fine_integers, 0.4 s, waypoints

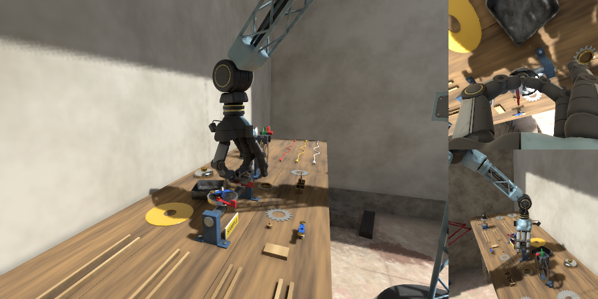R 720 -238 92, -1 0 -100, -89 -45 1, 4, tips 0 -16 158, 30 94 177, 0 12 160, -30 94 176. Camera 897 352 303, -23 -95 -21, -97 24 -3
72011,-23819,9176,26711,-16483,-146,418,0,-1572,15770,3034,9441,17670,0,1176,15969,-3034,9417,17622

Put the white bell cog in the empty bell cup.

72019,-23813,9164,26710,-16484,-139,738,0,-1791,15768,3034,9885,17474,0,1444,15969,-3034,9872,17418
